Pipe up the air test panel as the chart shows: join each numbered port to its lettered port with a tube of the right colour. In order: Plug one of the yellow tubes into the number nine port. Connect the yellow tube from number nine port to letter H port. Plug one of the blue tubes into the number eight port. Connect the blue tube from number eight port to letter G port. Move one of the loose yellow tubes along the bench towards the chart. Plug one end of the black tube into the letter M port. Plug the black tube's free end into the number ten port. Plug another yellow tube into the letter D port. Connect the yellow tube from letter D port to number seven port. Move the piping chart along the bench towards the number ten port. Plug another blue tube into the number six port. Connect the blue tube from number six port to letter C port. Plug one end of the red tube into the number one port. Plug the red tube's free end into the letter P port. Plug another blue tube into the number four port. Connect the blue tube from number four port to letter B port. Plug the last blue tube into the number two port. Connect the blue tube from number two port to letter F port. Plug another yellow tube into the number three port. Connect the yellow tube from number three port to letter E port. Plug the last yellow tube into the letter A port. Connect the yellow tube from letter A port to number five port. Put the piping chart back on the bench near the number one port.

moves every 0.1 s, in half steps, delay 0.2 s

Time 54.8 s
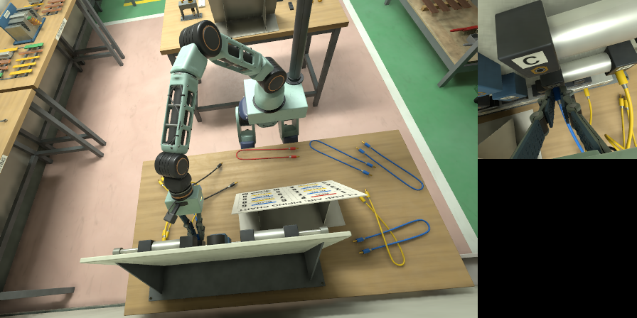C563 R441690276504586449400500492013e458602393

hold
R499496504
R498478520499504498500
R498462537499510498500
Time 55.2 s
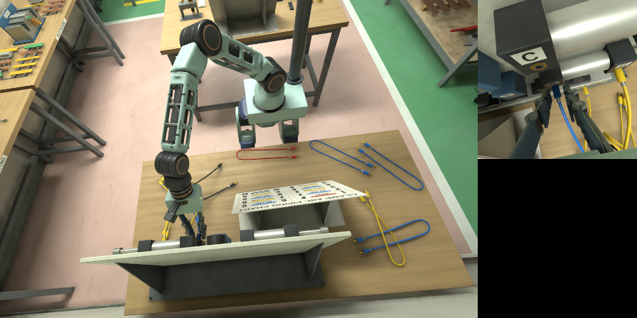C563 R441690277504587450400499492026e459602393

R500458542501522497500
R500464536503532497500
R499480522503536497500
R499492511503538497500
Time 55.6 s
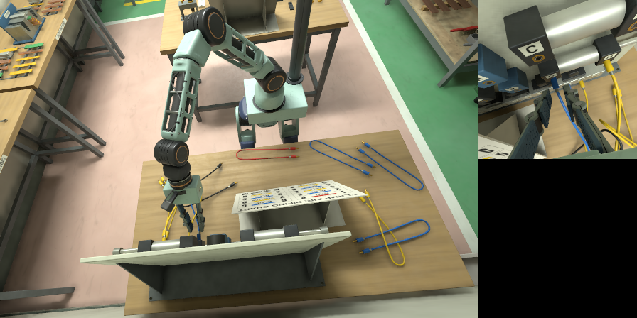C563 R440684284500587450400501501026e464596399

R500500506503538497500
R498502505503538497500
R494506508505538496500
R490508514505538496500
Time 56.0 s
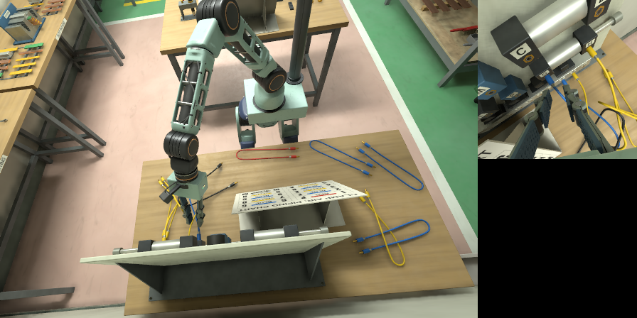C563 R440681287489587453404503528026e474590399

R485510518503538497500
R483512525503538497500
R478514529502536495500
R473514532502536495500
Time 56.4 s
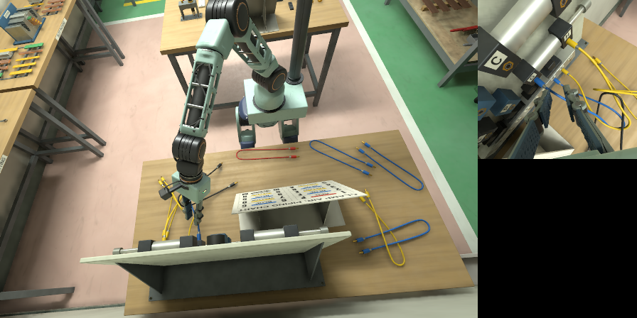C563 R438682290479589460416505555026e480589395

R469516538502538495500
R467518541502538495500e500500500
R466520543502536495500
R462522545501538496500
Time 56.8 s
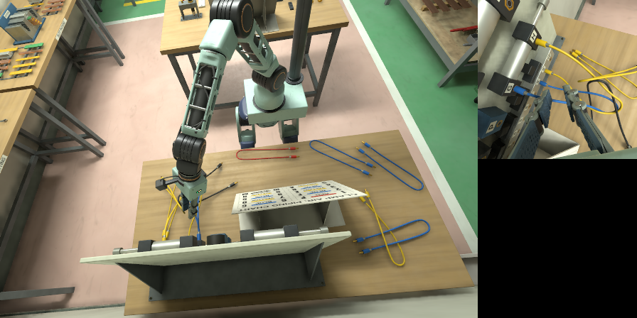C563 R433686297473591468435507576026e483589394

R462524545500538494500
R462524543500538494500
R460528543502538495500
R460530543502538495500
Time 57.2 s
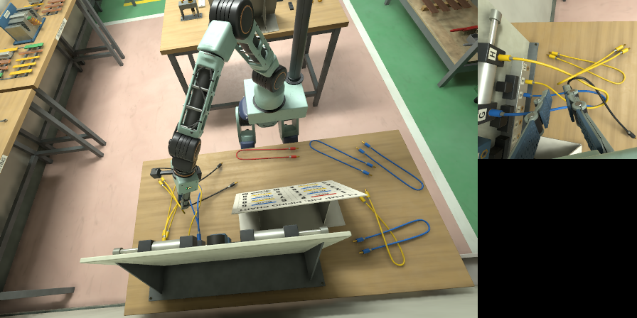C563 R426690305469592476456509590026e482589394

R459530540502536495500
R459534540502538495500
R457540536502538495500
R459542535505536496500
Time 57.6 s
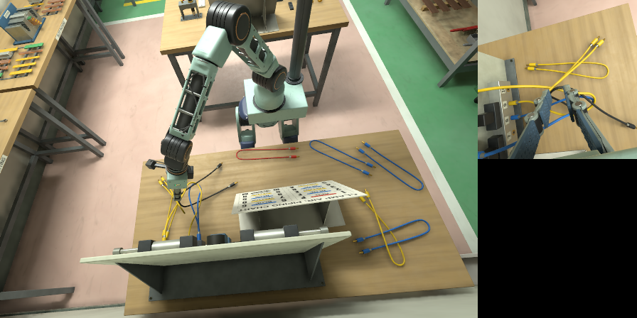C563 R416697316468594487487509599026e479591391

R457538534505536496500
R457534534502538495500
R455530536502538495500e467526484
R457528536502538495500e466526486
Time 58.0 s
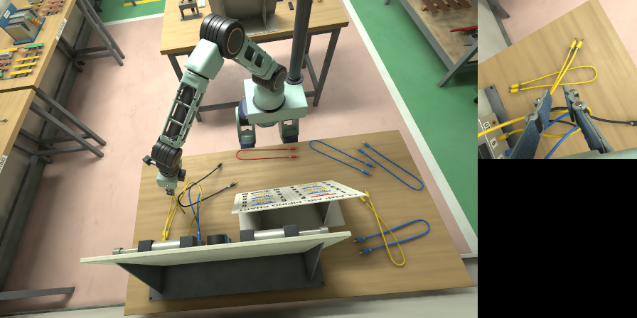C563 R407705323469595498515507599026e474596386

R459522533501538497500e470526487
R459518533501536497500
R457514536499538496500
R457514536499538496500
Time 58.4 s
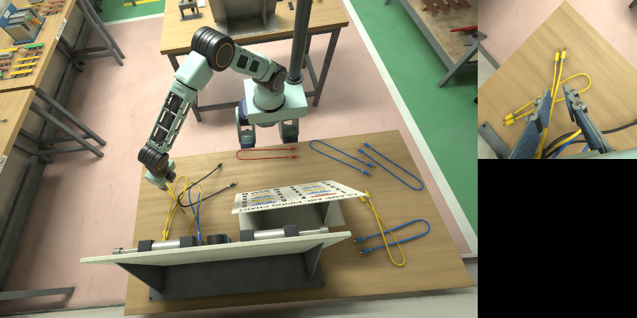C563 R397711331474596508543504590026e467602382

R459516533499538498500
R459520533501538497500
R460532533501536496500
R465540529501532496500
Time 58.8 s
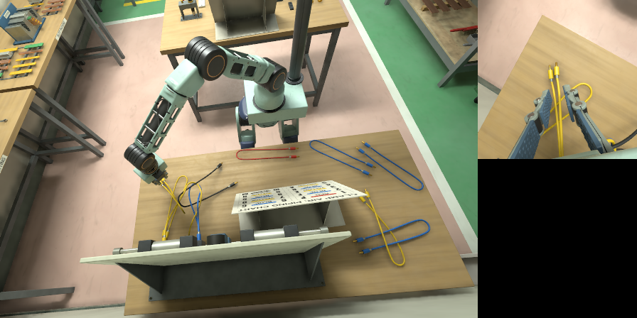C563 R388714338480597514567503574026e461608380

R477544519501524497500
R489540510502514499500
R495524504
hold
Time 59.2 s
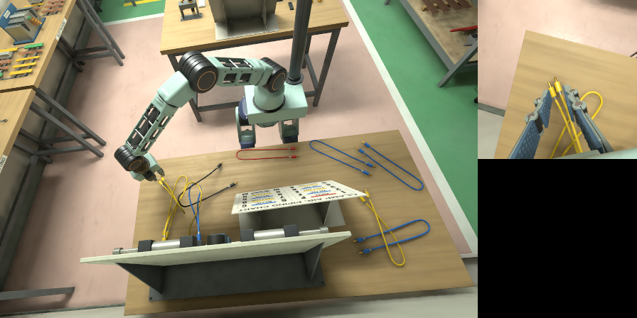C563 R381722344487597519583500556026e453617378

hold
hold
R515502482492492494500
R531506466484486491500
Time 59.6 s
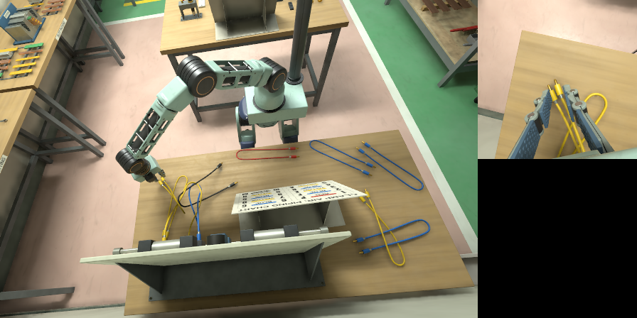C563 R380725345488597520584500554026e452619377

R532514464483486489500
R526524470488488489500
R516530480491492492500
R508528491495496498500
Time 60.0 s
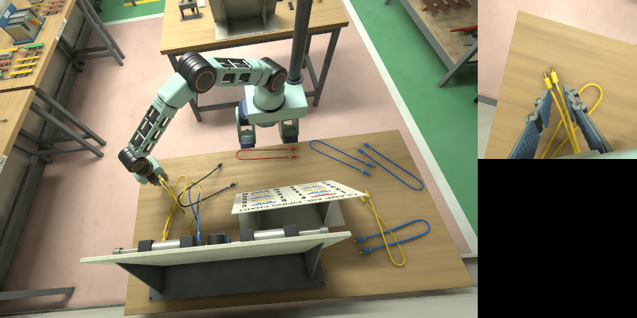C563 R385727339492599511580500560026e452617379

R503516497
hold
hold
R500500500
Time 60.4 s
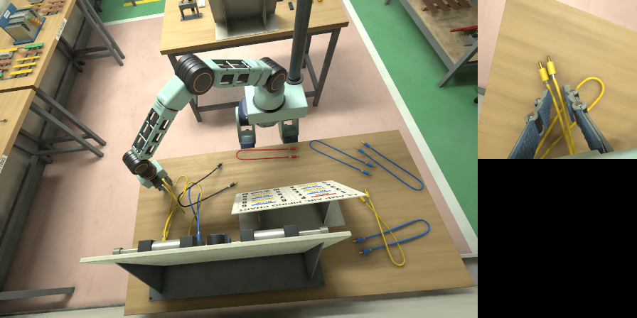C563 R387732336495600506577500563026e450619379

R500500500500500500474
hold
hold
hold
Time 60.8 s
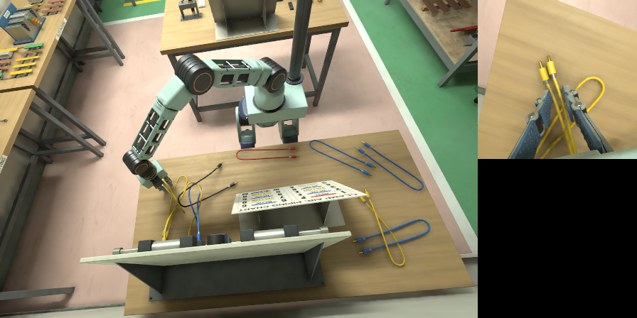C563 R387732336495600506577500563020e450619379

hold
hold
R500496500
R500474500
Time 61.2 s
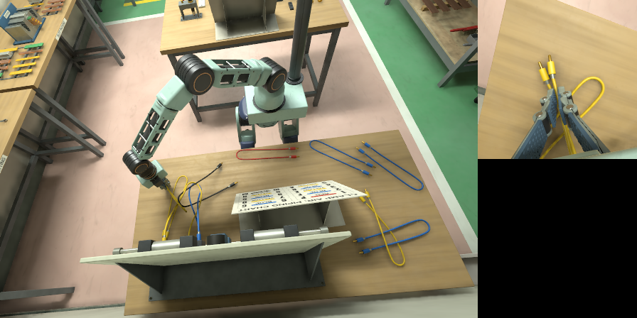C563 R387732336495600506577500563005e450619379

R502446499500498500500
R505420496503494501500e520468514
R508406493506492504500e525464512
R509398489508490506500
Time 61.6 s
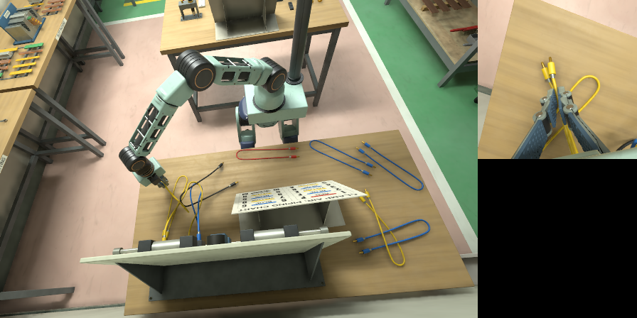C563 R388724336494600506576501564005e452616380

R514396485508486506500
R518396483511482509500
R519394481513478513500
R523396480513476513500
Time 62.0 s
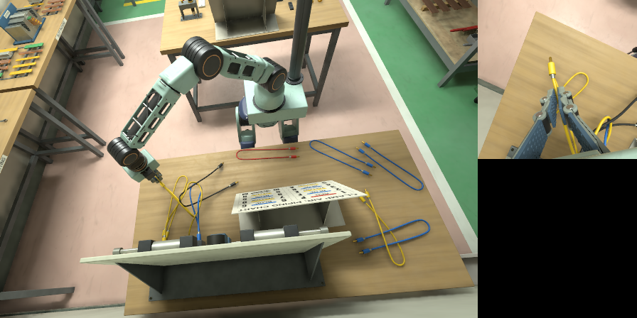C563 R390702334488599511570501571005e459608383

R524396479513474514500
R526396478514472516500
R527398480513472519500
R528396482513472519500
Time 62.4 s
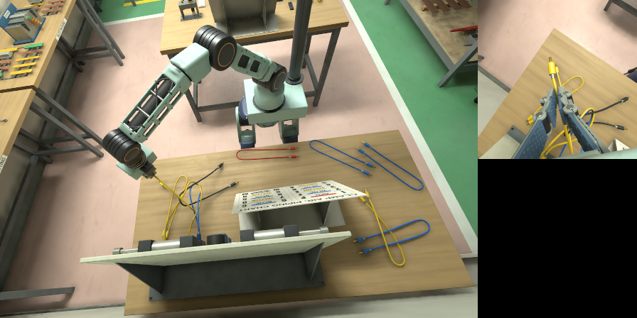C563 R395679329475595516555500583005e469601382

R527398486510472518500
R529394486511470520500e541470526
R530396490511472520500
R530396494509472520500
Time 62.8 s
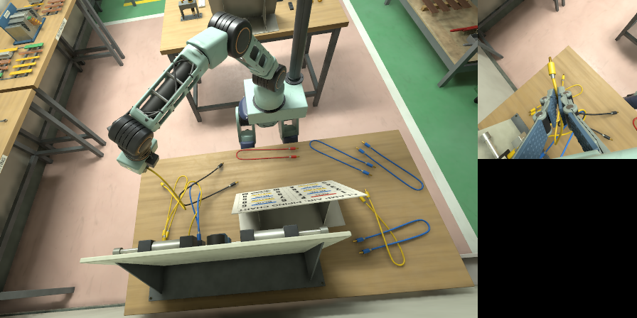C563 R401656326458589517536499593005e480594385

R530398494506470519500
R531398498506470519500
R532396500505470520500
R532394502504470518500
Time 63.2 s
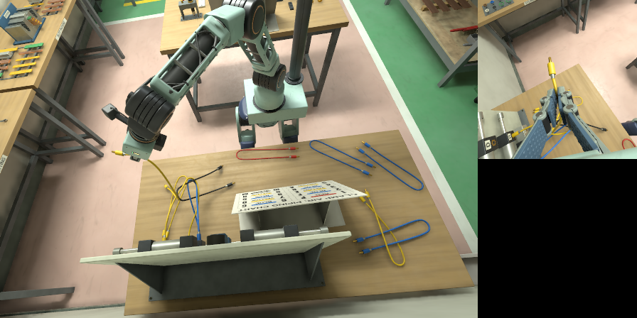C563 R408633324442580511515498599005e489588392

R534396507503472514500
R536402513503476508500
R541406520503480501500
R543422527501488489500
